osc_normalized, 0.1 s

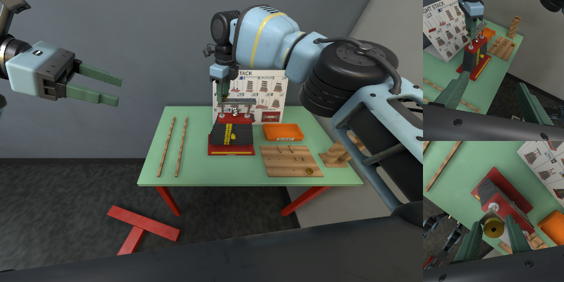R 654 -112 294, 0 0 -100, 76 -65 0, 37. L 482 166 432, 17 -83 -54, -98 -20 -1, 74. Base. Head -7 49. Camera 173 -9 588, 66 -8 -75, -12 -99 0

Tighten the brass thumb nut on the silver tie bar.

[0.000, 0.001, 0.003, 0.000, 0.000, 0.202, 0.33, 0.000, 0.000, 0.000, 0.000, 0.000, 0.000, -0.34, 0.000, 0.000, 0.000, 0.000, 0.000]
